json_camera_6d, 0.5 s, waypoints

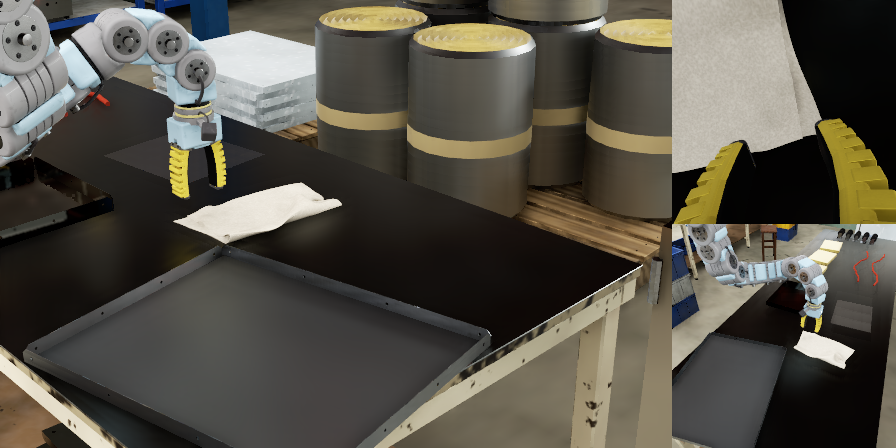R -241 -62 1783, 2 91 41, -77 27 -58, 54. Camera 729, -2 -91 -41
{"arm": {"position": [-0.241, -0.062, 1.783], "rotation": [0.643, 0.300, -0.704, -0.765, 0.275, -0.582], "gripper": 0.054}}

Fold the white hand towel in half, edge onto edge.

{"arm": {"position": [-0.274, -0.039, 1.782], "rotation": [0.648, 0.300, -0.700, -0.761, 0.279, -0.586], "gripper": 0.052}}
